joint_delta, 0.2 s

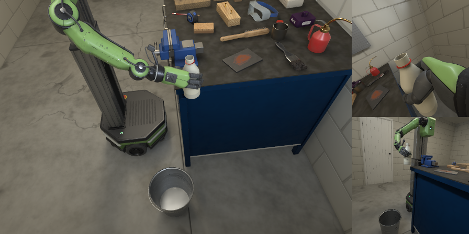R joints -22 53 70 20 122, 432 -506 1026, 65 56 -51, 67 -74 5, 46, tips 14 14 123, 21 72 124, 4 77 125, -12 81 121. Torso joints 930. Camera 346 -1205 1644, -1 62 -78, 99 -9 -8

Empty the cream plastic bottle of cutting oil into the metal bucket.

R511474387591482485t502533492i499480495m500488497r501493499
